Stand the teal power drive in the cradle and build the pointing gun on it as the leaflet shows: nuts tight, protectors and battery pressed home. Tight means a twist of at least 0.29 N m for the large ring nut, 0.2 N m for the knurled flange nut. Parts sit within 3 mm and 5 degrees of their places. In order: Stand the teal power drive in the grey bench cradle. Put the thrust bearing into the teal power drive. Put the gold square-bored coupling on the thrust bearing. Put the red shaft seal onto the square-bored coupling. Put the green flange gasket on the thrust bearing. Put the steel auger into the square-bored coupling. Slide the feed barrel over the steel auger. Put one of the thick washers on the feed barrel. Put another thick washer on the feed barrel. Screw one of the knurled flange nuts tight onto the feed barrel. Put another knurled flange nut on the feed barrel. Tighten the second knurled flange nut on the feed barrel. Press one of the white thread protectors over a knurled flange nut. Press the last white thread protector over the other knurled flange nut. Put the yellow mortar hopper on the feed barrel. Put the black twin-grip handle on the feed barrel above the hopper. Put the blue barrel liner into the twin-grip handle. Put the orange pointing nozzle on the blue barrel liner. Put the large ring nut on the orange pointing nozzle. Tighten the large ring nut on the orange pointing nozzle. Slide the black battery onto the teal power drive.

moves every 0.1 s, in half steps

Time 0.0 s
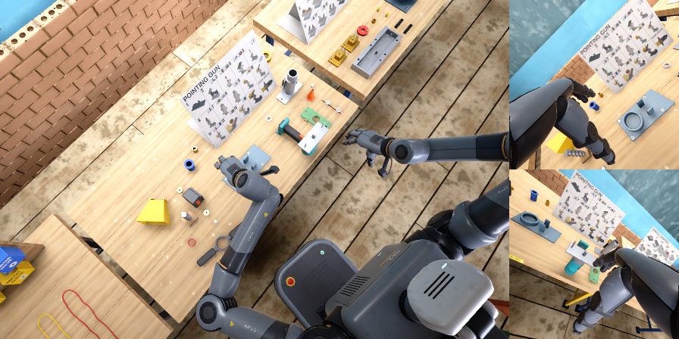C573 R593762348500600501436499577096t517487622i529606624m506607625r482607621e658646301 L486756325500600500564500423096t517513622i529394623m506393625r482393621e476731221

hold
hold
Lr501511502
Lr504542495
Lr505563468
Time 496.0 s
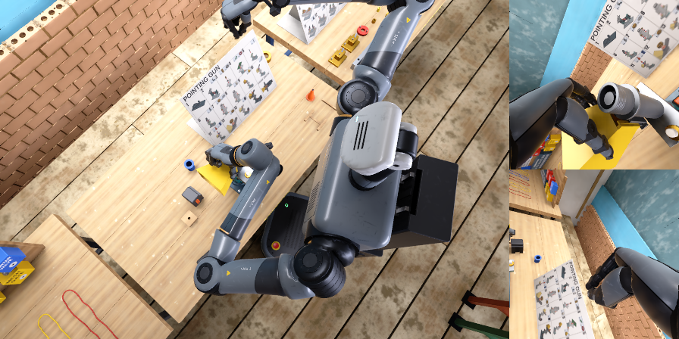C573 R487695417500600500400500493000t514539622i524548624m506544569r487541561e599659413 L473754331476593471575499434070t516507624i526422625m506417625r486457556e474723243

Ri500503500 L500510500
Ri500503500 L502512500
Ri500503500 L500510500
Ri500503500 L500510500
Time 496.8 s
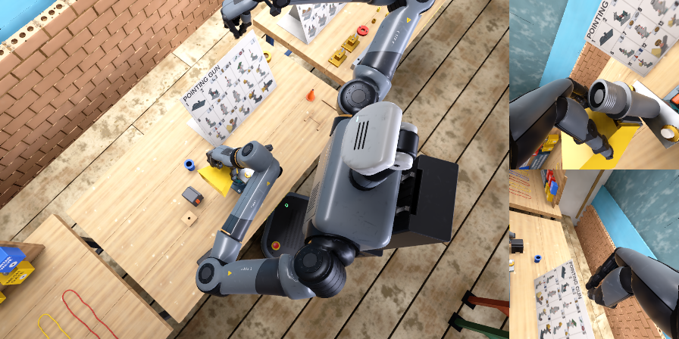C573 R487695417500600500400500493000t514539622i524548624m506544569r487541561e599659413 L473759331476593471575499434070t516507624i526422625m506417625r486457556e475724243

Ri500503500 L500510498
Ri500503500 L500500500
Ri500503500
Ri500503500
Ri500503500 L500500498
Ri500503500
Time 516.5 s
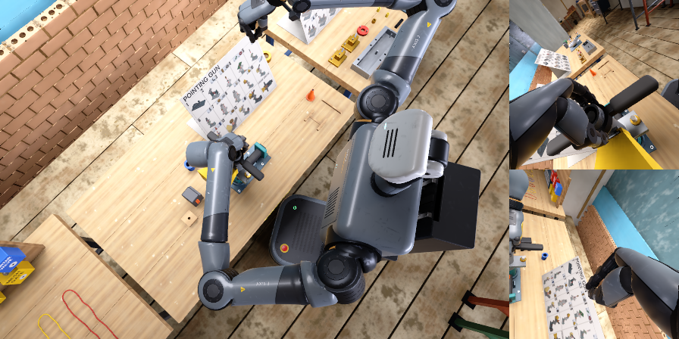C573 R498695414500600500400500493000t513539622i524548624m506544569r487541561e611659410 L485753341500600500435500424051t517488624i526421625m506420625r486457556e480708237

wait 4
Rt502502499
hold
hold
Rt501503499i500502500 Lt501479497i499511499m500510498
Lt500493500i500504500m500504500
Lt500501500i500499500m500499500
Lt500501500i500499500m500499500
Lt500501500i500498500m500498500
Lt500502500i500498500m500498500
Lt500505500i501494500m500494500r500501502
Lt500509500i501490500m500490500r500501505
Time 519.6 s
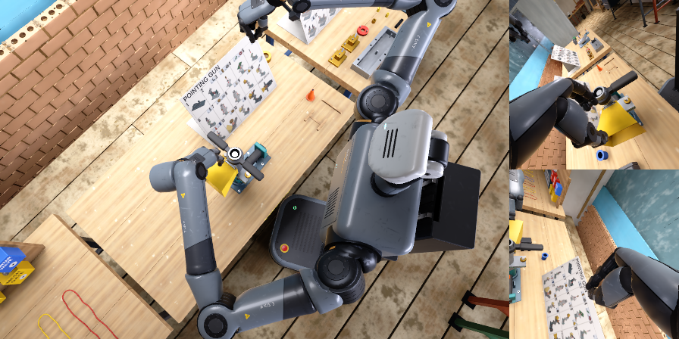C573 R498695413500600500400500493000t514539622i524548624m506544569r487541561e611659410 L465735319500600501442500419051t517486624i527417625m506419624r487460566e482699220

Ri500503500 L432518430498492500500t500504499i500500499m500498500r500500501
Ri500503500 L432520428500494500500t500504500i500499500
Ri500503500 L430520428500494500500e512496472
Ri500503500 L432524430500494500500e508494480
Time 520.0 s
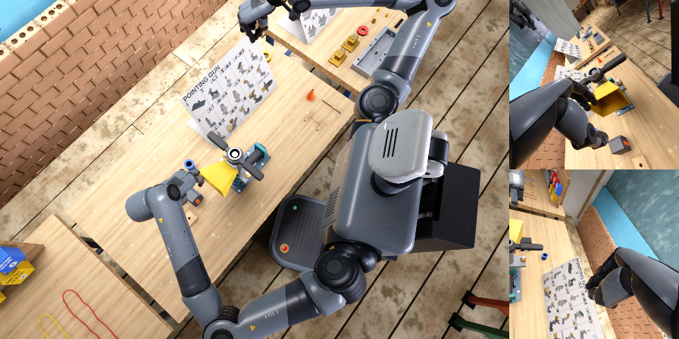C573 R498695413500600500400500493000t514539622i524548624m506544569r487541561e611659410 L449739304500600501447501416055t517489624i527418625m506417624r487460567e485699213

Ri500503500 L434532432500492500500
Ri500503500 L442550440498492500500
Ri500503500 L450564448498494500500
Ri500503500 L462578462500494502500
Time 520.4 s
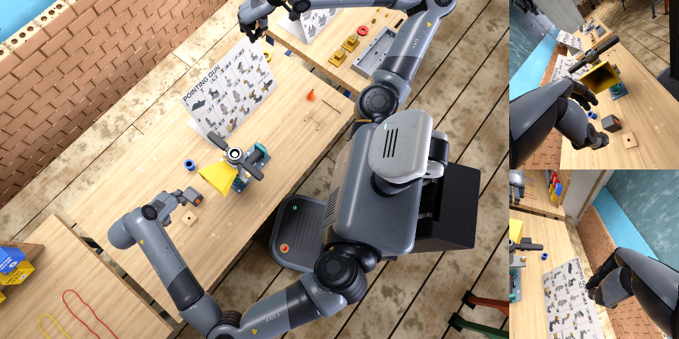C573 R498695413500600500400500493000t514539622i524548624m506544569r487541561e611659410 L436750290500600501451501413056t517490624i527417625m506417624r487460567e486702211

Ri500503500 L476586476500494502500
Ri500503500 L488582486
Ri500503500 L496566496
Ri500503500 L500546500500498502500e502512504
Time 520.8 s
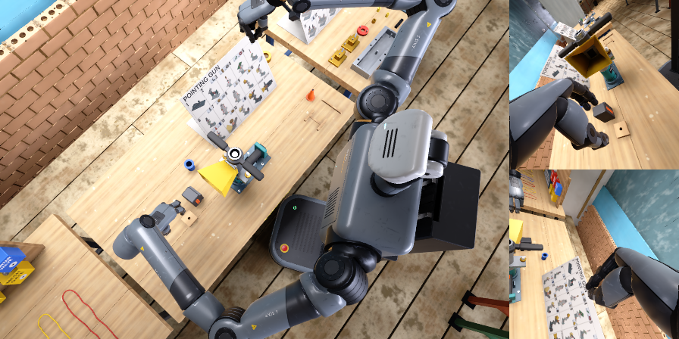C573 R498695413500600500400500493000t514539622i524548624m506544569r487541561e611659410 L433767287500600501453501412056t517490624i527417625m506417624r487460567e488709213

Ri500503500 L502530500
Ri500503500 L500514498
Ri500503500 L500504500
Ri500503500
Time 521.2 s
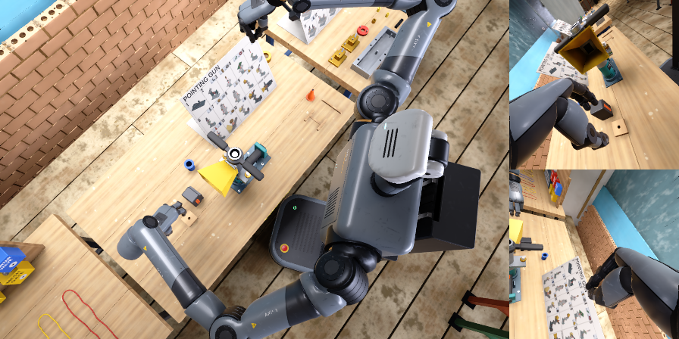C573 R498695413500600500400500493000t514539622i524548624m506544569r487541561e611658410 L433771287499600501454501411056t517490624i527417625m506417624r487460567e488709213

Ri500503500
Ri500503500 B500500499
Ri500503500 B502500491
Ri500503500 B505500476
R500500502i500503500 L500500504 B509500459
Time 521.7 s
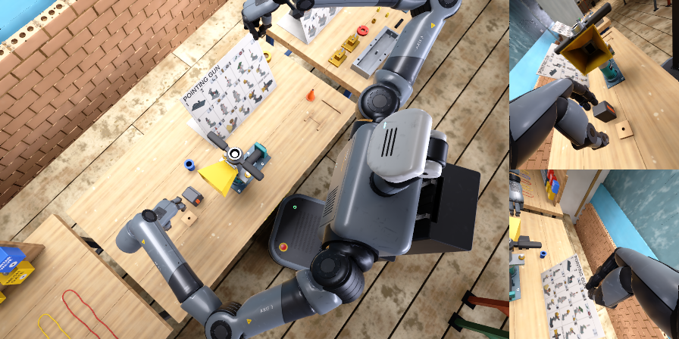C573 R503695417500600500400500497000t514539622i524548624m506544569r487541561e613658409 L431771293499600501450501413056t517490624i527417625m506417624r487460567e485709216

R500502506i500503500 B512499445
R502502508i500503500 B514499436
Ri500503500 L500500504 B514499432
Rt501502499i500503500 B514499433
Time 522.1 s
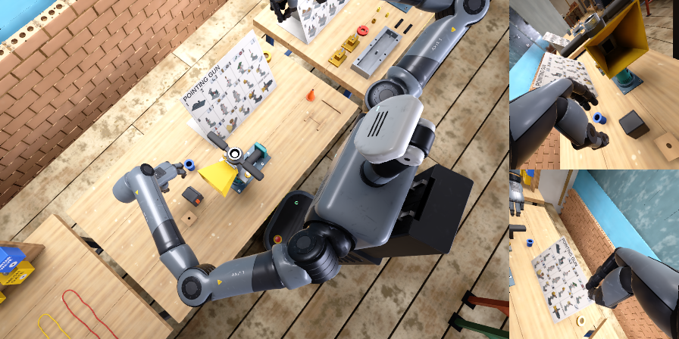C573 R523695434501600499401501517000t514539622i524548624m506544569r487541561e629658404 L429771327500600501434501425056t517490624i527417625m506417624r487460567e467709238

Ri500503500 L502498498 B514499437
Ri500503500 B512499446
Ri500503500 B509499459
R498500498i500503500 L500500498 B506500475
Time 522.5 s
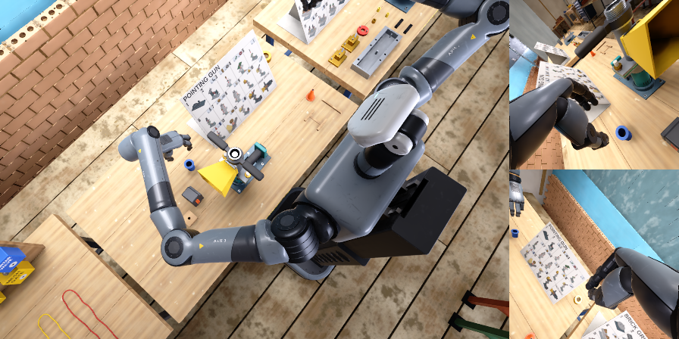C573 R541695444500600499405500532000t514539622i524548624m506544569r487541561e643658397 L432771352500600501424500435056t517490624i527417625m506417624r487460567e455709261

Ri500503500 L500500496
R498498494t501503500i500503500 L498500492
Ri500503500
Ri500503500
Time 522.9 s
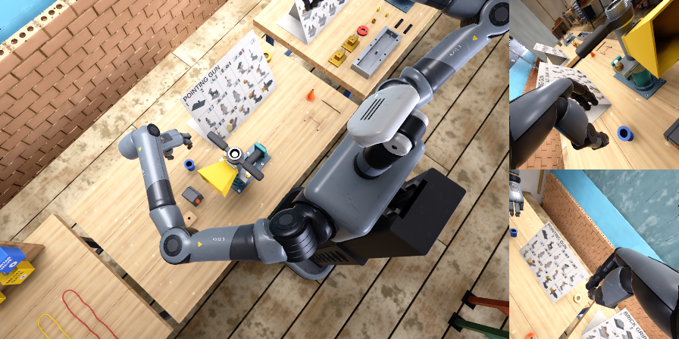C573 R541695443500600500405500532000t514539622i524548624m506544569r487541561e644658396 L432771351500600501423501436056t517490624i527417625m506417624r487460567e454709263

Ri500503500
Ri500503500
Ri500503500
Ri500503500
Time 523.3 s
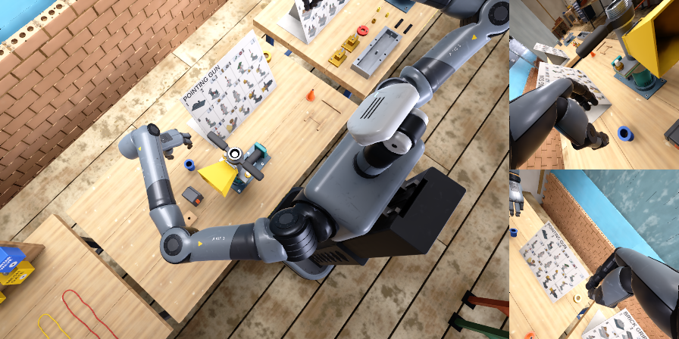C573 R541695443500600499405500532000t514539622i524548624m506544569r487541561e644658396 L432771352500600501423500436056t517490624i527417625m506417624r487460567e454709263

Ri500503500
Ri500503500
Ri500503500
Ri500503500
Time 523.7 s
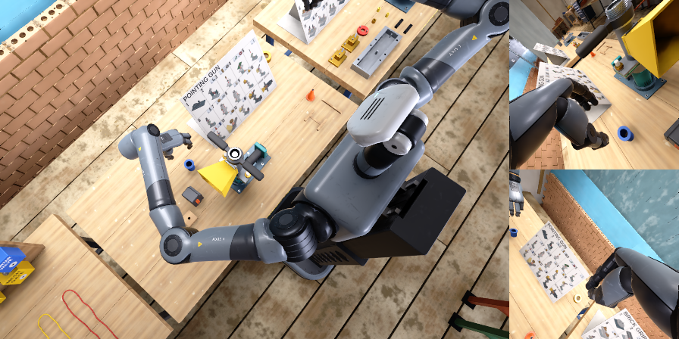C573 R541695443500600500405500532000t514539622i524548624m506544569r487541561e644658396 L432771352500600501423501436056t517490624i527417625m506417624r487460567e454709263

Ri500503500
R500504500i500503500 L500504500
R500514498i500503500e500514500 L500514498e500514500
R500528500i500503500e500530500 L500528498e500530498
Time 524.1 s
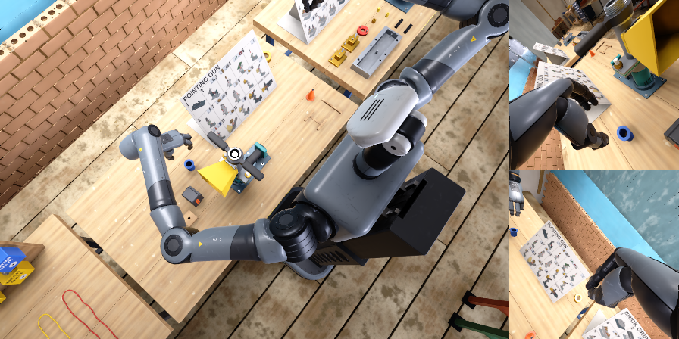C573 R541697443500600500405500532000t514539622i524548624m506544569r487541561e644659396 L432773352500600501423500436056t517490624i527417625m506417624r487460567e454711263

R500540500i500503500e500540500 L500540500e500540500
R500550500i500503500e500540498 L500550502e500544502
R500548500i500503500e500542498 L500550500e500546502
R500546500i500503500e500544500 L500546500e500546500
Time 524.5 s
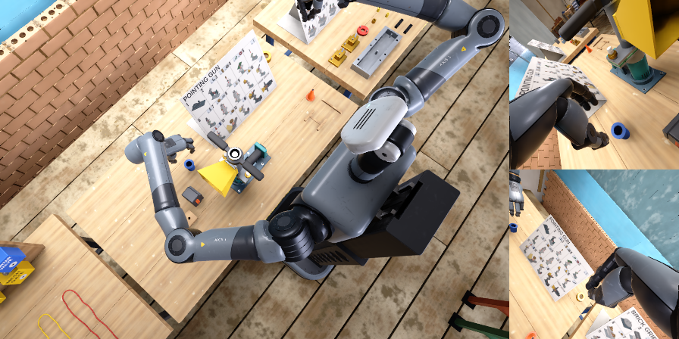C573 R541708443500600500405500532000t514539622i524548624m506544569r487541561e644668396 L432784352500600501423501436056t517490624i527417625m506417624r487460567e454720263

R500544500i500503500e500544500 L500544500e500544500
R500546500i500503500e500544500 L500544500e500544500
R500544500i500503500e500546500 L500544500e500544500
R500542500i500503500e500546500 L500542500e500544500
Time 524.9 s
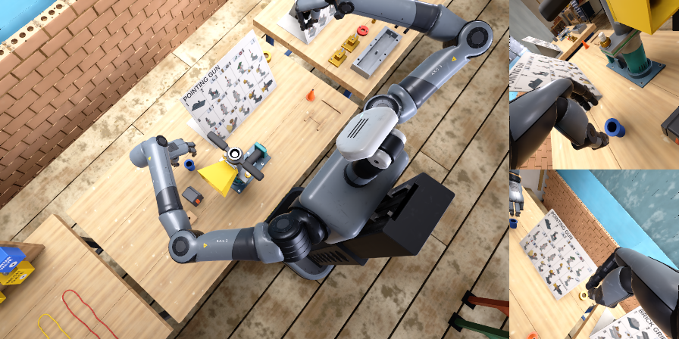C573 R541718443500600500405500532000t514539622i524548624m506544569r487541561e644678396 L432794352500600501423501436056t517490624i527417625m506417624r487460567e454730263

R500542500i500503500e500546500 L500542500e500544500
R500544498i500503500e500544500 L500542498e500544500
R500540498i500503500e500544500 L500540498e500542498
R500526500i500503500e500542502 L500528500e498536498
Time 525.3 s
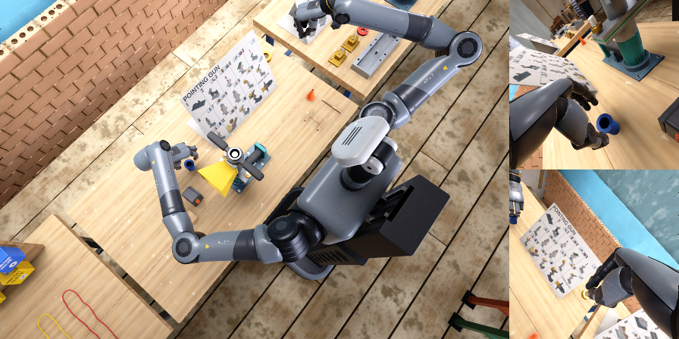C573 R541727443500600499405501532000t514539622i524548624m506544569r487541561e644688396 L432803352500600501423501436056t517490624i527417625m506417624r487460567e454740263

R500512500i500503500 L500512500
Ri500503500
Ri500503500
Ri500503500
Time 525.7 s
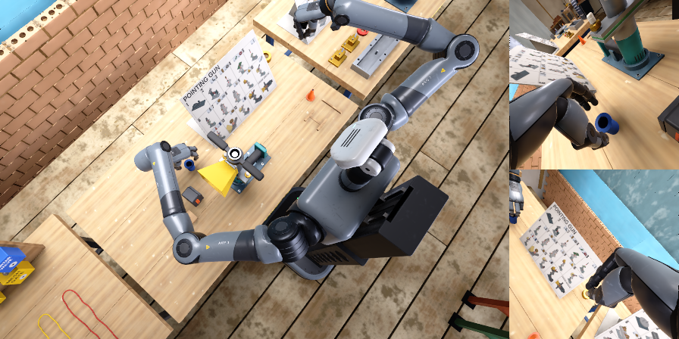C573 R541728443500600500405500532000t514539622i524548624m506544569r487541561e644691396 L432803352500600501423500436056t517490624i527417625m506417624r487460567e454742263

Ri500503500
Ri500503500
Ri500503500 L502508502
Ri500503500 L502516502
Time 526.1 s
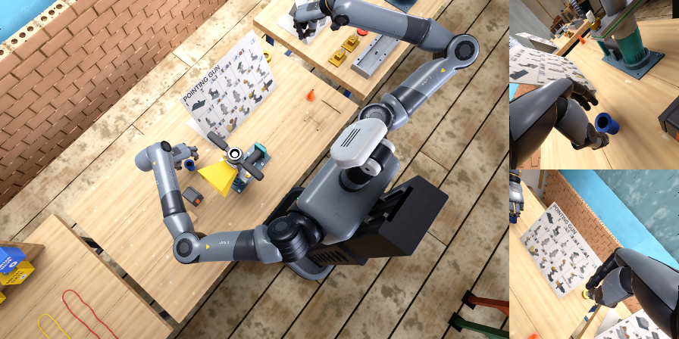C573 R541728443500600500405500532000t514539622i524548624m506544569r487541561e644691396 L432805352500600501423501436056t517490624i527417625m506417624r487460567e454742263

Rt501502499i500503500 L500526502
Ri500503500 L500532504
Ri500503500 L500530502
Ri500503500 L500522500
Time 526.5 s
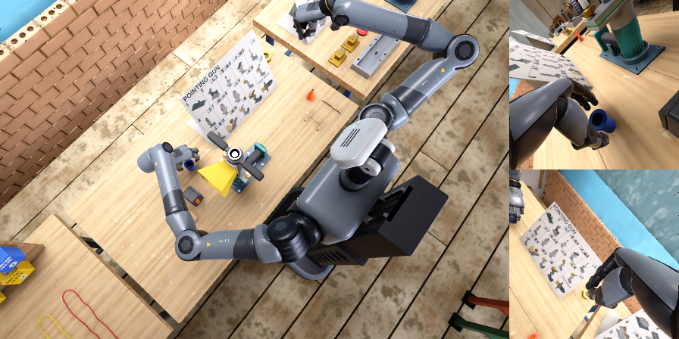C573 R541728443500600500405500532000t514539622i524548624m506544569r487541561e644691396 L432811352500600501423501436056t517490624i527417625m506417624r487460567e455745265

Ri500503500 L500512500500500500500
Ri500503500
Ri500503500
Ri500503500 Lt500499500i500501500m500501500
Ri500503500 Lt500493500i499507500m500507500
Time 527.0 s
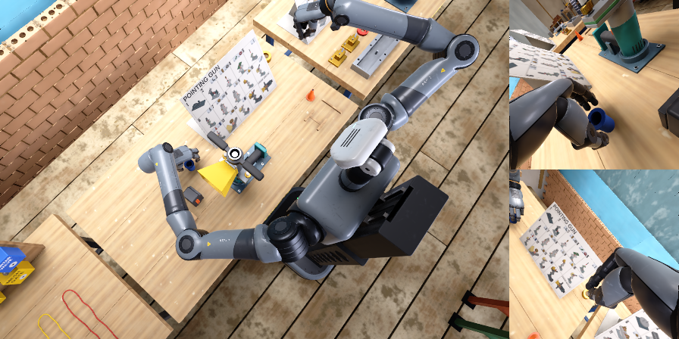C573 R541728443500600500405500532000t514539622i524548624m506544569r487541561e644691396 L432812353500600501423501436055t517489624i527418625m506418624r487460567e455746265

Ri500503500 Lt500488500i499512500m500512500
Ri500503500 Lt500488500i499511500m500512500
Ri500503500 Lt500498500i500501500m500501500r500500499
Lt500499499i500500499m500499499r500500498
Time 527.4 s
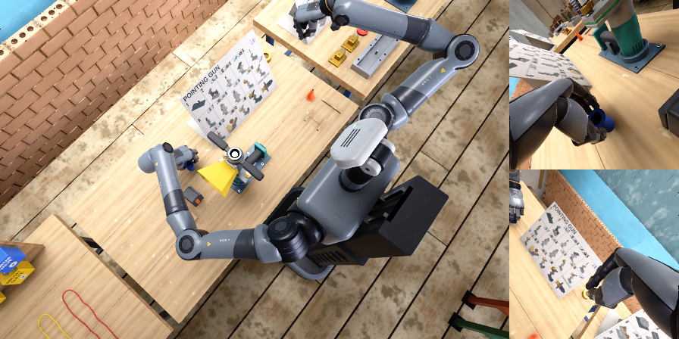C573 R541728443500600500405500532000t514539622i524548624m506544569r487541561e644691396 L432812353500600501423501436037t517481624i526427625m506427625r487460566e455746265

Lt500496499i500503499m500502499r500500497
Lr500500497
Ri500502500
hold
Li500501500r500500499
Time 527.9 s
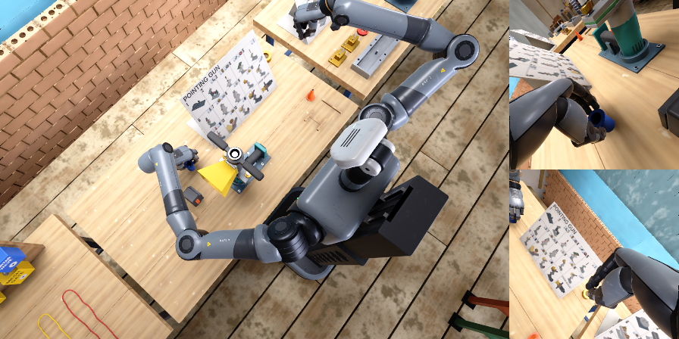C573 R541728443500600500405500532000t514539622i524548624m506544569r487541561e644691396 L432812353500600501423501436033t517479623i526429624m506429624r487460563e455746265

Ri500503500
Ri500503500 L500490500
Ri500503500 L500474500
Ri500503500 L500448500i500502500
Ri500503500 L500426500500502500500
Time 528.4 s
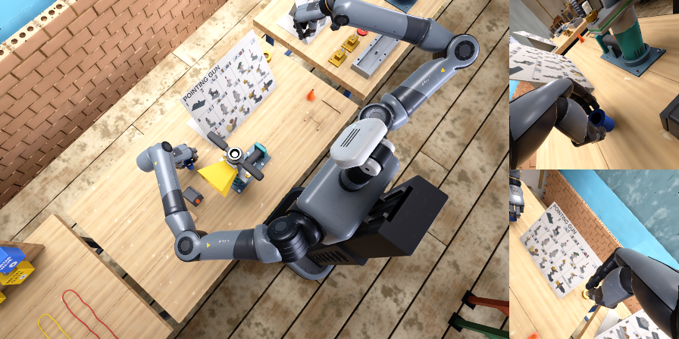C573 R541728443500600499405501532000t514539622i524548624m506544569r487541561e644691396 L432806353500600501423501436033t517478623i526429624m506429624r487460562e455744264

Ri500503500 L500408500
Ri500503500 L502400500498504498500e488456494
Ri500503500 L502398500498506498500e488452498
Ri500503500 L500396500t501497500m500501500
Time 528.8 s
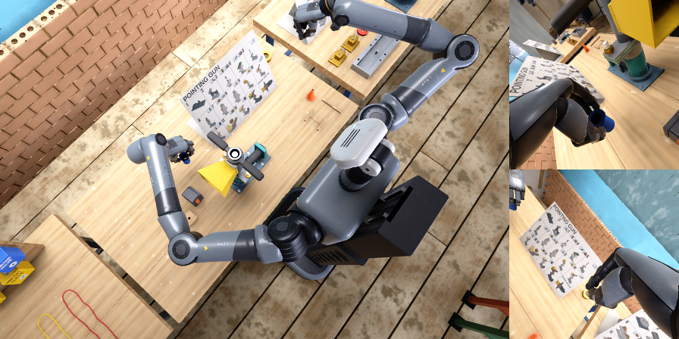C573 R541728443500600500405500532000t514539622i524548624m506544569r487541561e644691396 L432785352500600501421500438033t517478623i526429625m506429624r487460562e452735262

Ri500503500 L506398498500504500500
Ri500503500 L516400496500506500500
Ri500503500 L528404492500506500500i500502500m500502500
Ri500503500 L540406492500506500500t500497500
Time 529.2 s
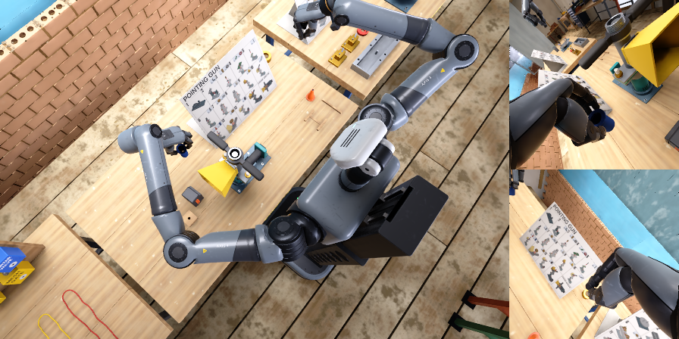C573 R541728443500600499405500532000t514539622i524548624m506544569r487541561e644691396 L436763351499600501419500441032t517478624i526429625m506429624r487460562e451727261

Ri500503500 L554414488500508500500e498464486
Ri500503500 L566424486500508500500e500468482
Ri500503500 L572432484500508498500e502474476
Ri500503500 L578438482500508498500t500496499i500503499m500502500e502474478
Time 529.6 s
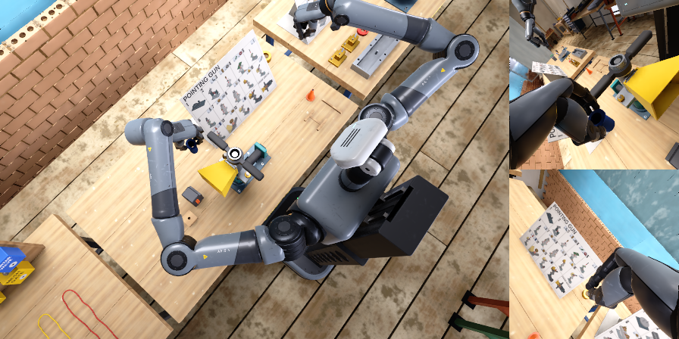C573 R541728443500600499405501532000t514539622i524548624m506544569r487541561e644691396 L449745348499600501416500446031t517477624i526430625m506430624r487460562e451720256

Ri500503500 L582442480500508500500
Ri500503500 L584444482500508500500
Ri500503500 L584442482500508500500
Ri500503500 L582444482500508500500
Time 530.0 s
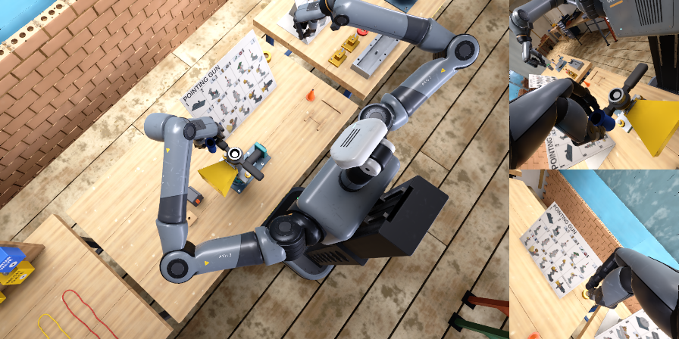C573 R541728443500600499405500532000t514539622i524548624m506544569r487541561e644691396 L468733344498600501413498451029t517477623i526431624m506430625r487460562e452715253

Ri500503500 L574450484500508498500
Ri500503500 L564458486500506498500
R500500500i500503500 L550476490500506498500
Ri500503500 L536494492e502488498
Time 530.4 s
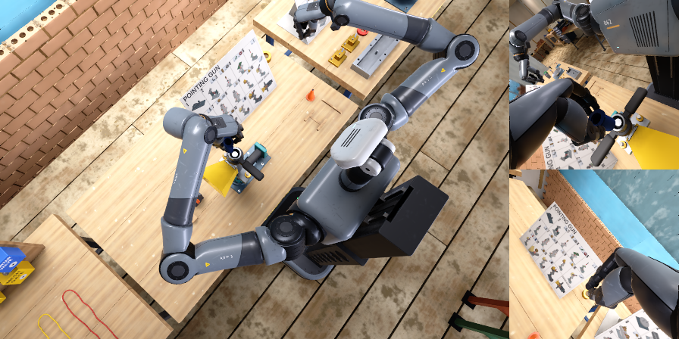C573 R541728443500600500405500532000t514539622i524548624m506544569r487541561e644691396 L482724341498600501410498456029t517477623i526431624m506431625r487460562e452712253

Ri500503500 L520520496500504500500
Ri500503500 L508542498500504500500
Ri500503500 L502546498
Ri500503500 L498536500
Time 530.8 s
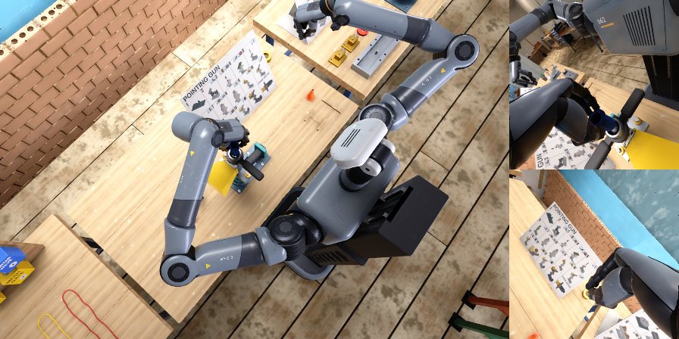C573 R541728443500600500405500532000t514539622i524548624m506544569r487541561e644691396 L485731341498600501409498458029t517477623i526431624m506431625r487460562e452713251

Ri500503500 L500520500
Ri500503500
Ri500503500
Ri500503500
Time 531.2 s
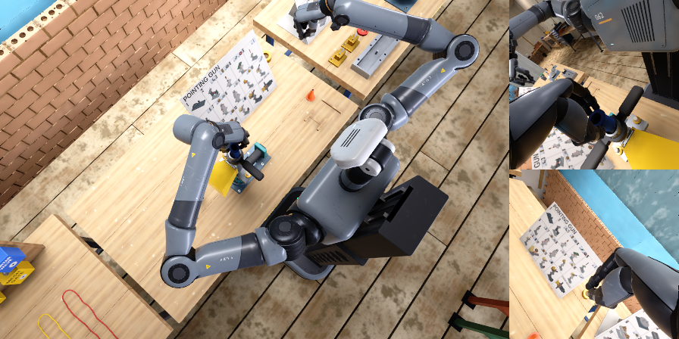C573 R541728443500600500405500532000t514539622i524548624m506544569r487541561e644691396 L485734341498600501409499458029t517477623i526431624m506431625r487460562e452714250

Ri500503500
Ri500503500
Ri500503500
Ri500503500 L498500500
Ri500503500
Ri500503500
Ri500503500
Ri500503500
Ri500503500
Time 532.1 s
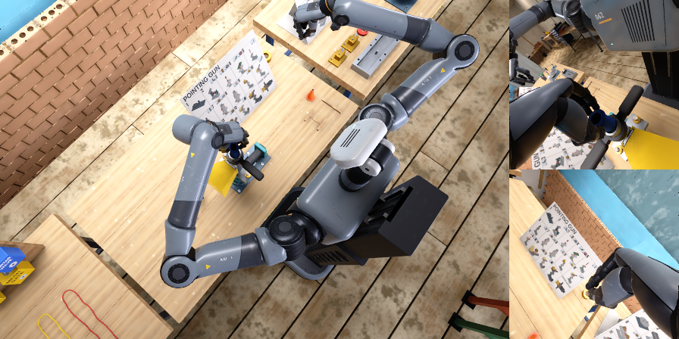C573 R541728443500600500405500532000t514539622i524548624m506544569r487541561e644691396 L484734341498600501409499458029t517477623i526431624m506431625r487460562e452714250

Ri500503500 L500500498502500500500
Ri500503500 L500500498504500500500
Ri500503500 L502502498504500500500
Ri500503500 L502502498504500502500
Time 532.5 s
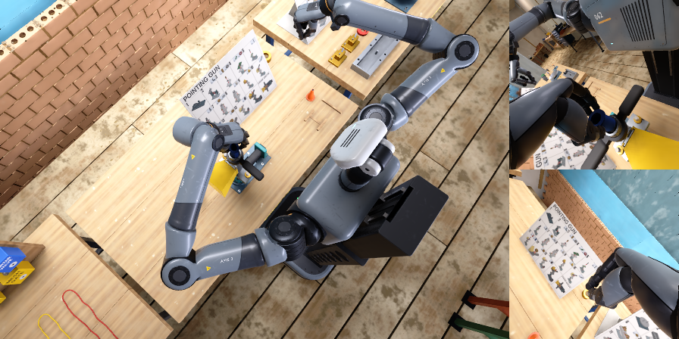C573 R541728443500600500405500532000t514539622i524548624m506544569r487541561e644691396 L485734340498600504409499458029t517477623i526431624m506431625r487460562e453714249

Ri500503500 L500500498504500502500
Ri500503500 L500502498504500500500
Ri500503500 L500504498504500500500
Ri500503500 L500506500
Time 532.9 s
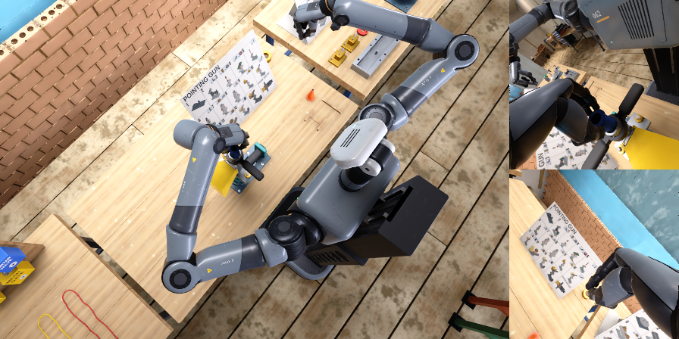C573 R541728443500600500405500532000t514539622i524548624m506544569r487541561e644691396 L484735340497600507409500458029t517477623i526431624m506431625r487460562e453715247

Ri500503500 L500508500
Ri500503500 L502510500
Ri500503500 L502510500
Ri500503500 L500512500
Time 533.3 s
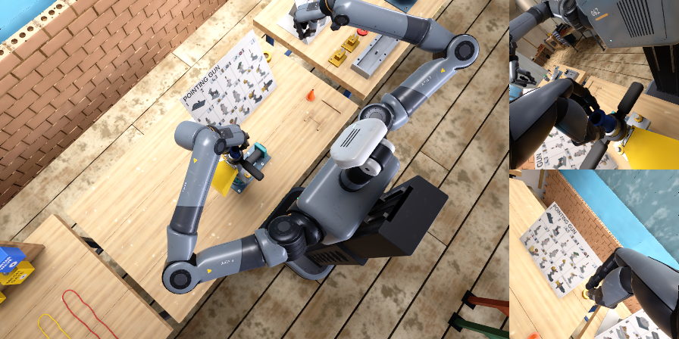C573 R541728443500600500405500532000t514539622i524548624m506544569r487541561e644691396 L485737340497600507409500458029t517477623i526431624m506431625r487460562e453715247

Ri500503500 L500512498
Ri500503500 L500510498
Ri500503500 L500496500
Ri500503500
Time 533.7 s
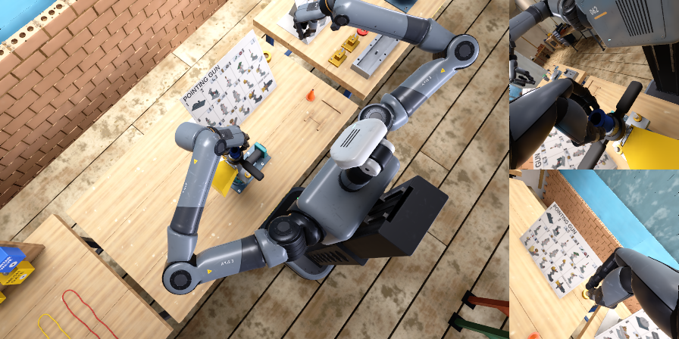C573 R541728443500600500405500532000t514539622i524548624m506544569r487541561e644691396 L485737340497600507409500458032t516478624i526430624m506430625r487460562e453716246

Ri500503500
Ri500503500 L500500500
Ri500503500
Ri500503500
Ri500503500
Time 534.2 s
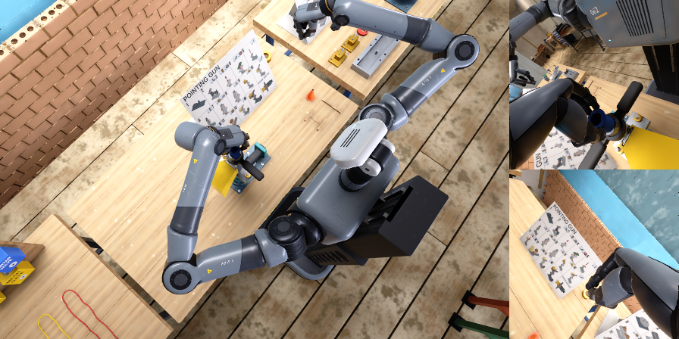C573 R541728443500600500405500532000t514539622i524548624m506544569r487541561e644691396 L485737340497600507409500458035t516480624i526429624m506429625r487460562e453716246

Ri500503500 L500500502498500500500
Ri500503500 L500502502496500500500
Ri500503500 L498504502
Ri500503500 L498508500498500500500
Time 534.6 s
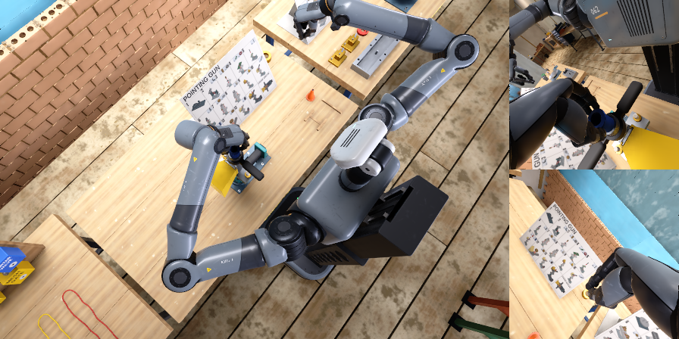C573 R541728443500600500405500532000t514539622i524548624m506544569r487541561e644691396 L484738341497600505409499458035t516480624i526429624m506429625r487460562e453716247

Ri500503500 L500510498
Ri500503500 L500512498
Ri500503500 L500512500
Ri500503500 L500510500
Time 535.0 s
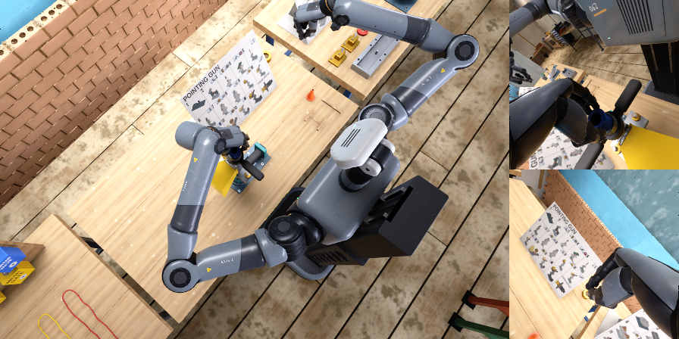C573 R541728443500600500405500532000t514539622i524548624m506544569r487541561e644691396 L484740340497600504409499458035t516480624i526429624m506429625r487460562e453717247

Ri500503500 L500510500
Ri500503500 L500512500
Ri500503500 L500512500
Ri500503500 L500510500
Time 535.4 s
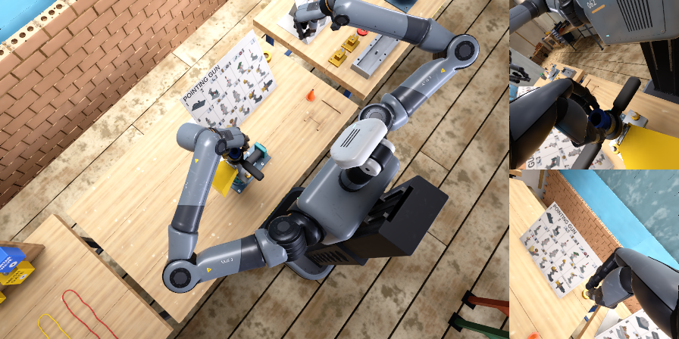C573 R541728443500600500405500532000t514539622i524548624m506544569r487541561e644691396 L484743341497600504409499458035t516480624i526429624m506429625r487460562e453718247

Ri500503500 L500510500
Ri500503500 L500512500
Ri500503500 L500512498
Ri500503500 L500510498
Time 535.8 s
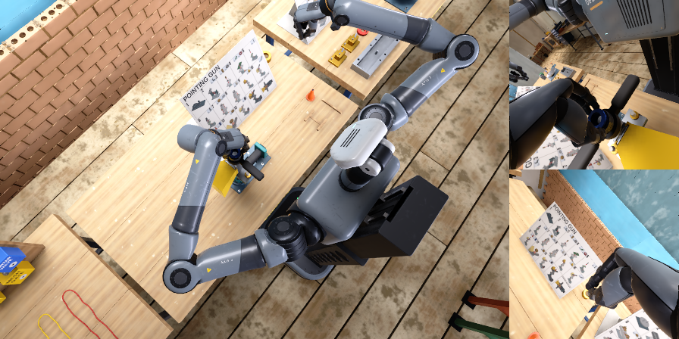C573 R541728443500600500405500532000t514539622i524548624m506544569r487541561e644691396 L484745341497600504409499458035t516480624i526429624m506429625r487460562e453719246

Ri500503500 L500510500
Ri500503500 L500512500
Ri500503500 L500512500
Ri500503500 L500498500
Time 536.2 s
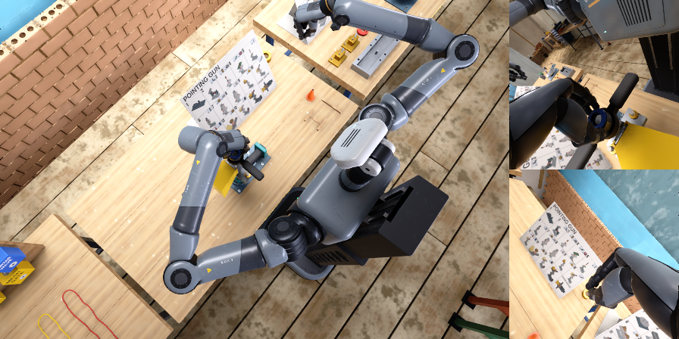C573 R541728443500600500405500532000t514539622i524548624m506544569r487541561e644691396 L485747341497600505409499458035t516481624i526429624m506429625r487460562e453719246

Ri500503500
Ri500503500 L498500500
Ri500503500
Ri500503500
Ri500503500
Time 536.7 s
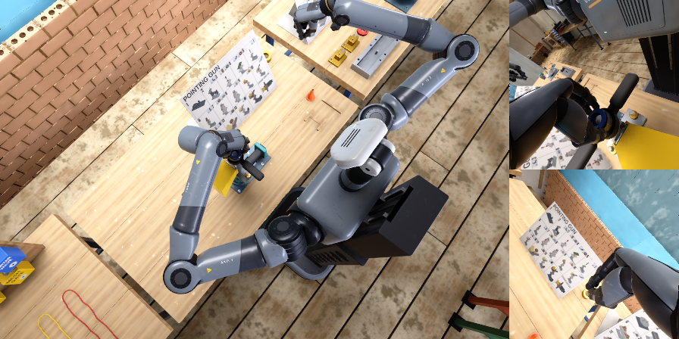C573 R541728443500600500405500532000t514539622i524548624m506544569r487541561e644691396 L485746341497600504409499458035t516481624i526429624m506429625r487460562e453719246

Rt501501500i500505501
Rt501498501i501510503m500500504
Rt499483503i503531505m500500520r500500501
Rt500462503i505548501m500525547r500499502
Rt502455499i504545496m500549548r500499504
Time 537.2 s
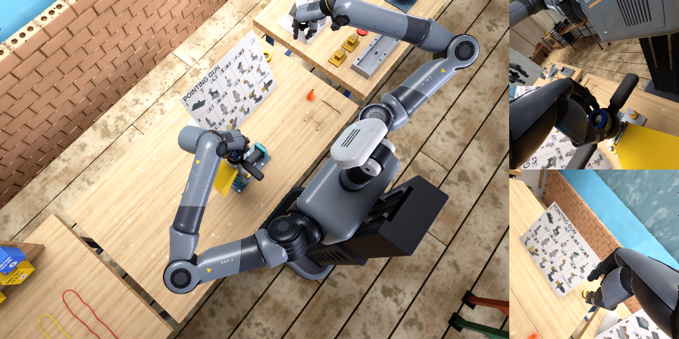C573 R541728443500600500405500532022t513522626i526576629m506545594r487541562e644691396 L485746341497600504409499458035t516481624i526429624m506429625r487460562e453719246

Rt503465496i503528495m500559531r500499504
Rt502480495m500540509r500500503
Ri501510497m500519500
Rt500497499i501507498m500508500
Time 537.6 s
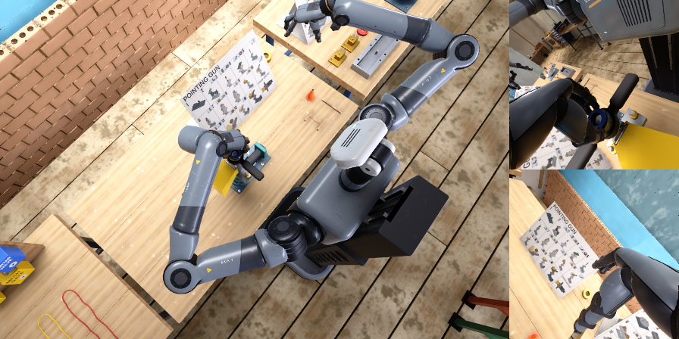C573 R541728443500600500405500532096t516487622i529602625m506603625r487540566e644691396 L485746341497600504409499458035t516481624i526429624m506429625r487460562e453719246

hold
Rt501501500
R502504500t501511502i500496501m500495499 Lt501496500i500502500m500502499
R506516498500496500500t501513502i499490502m500489500 Lt500499500i500501500m500501500
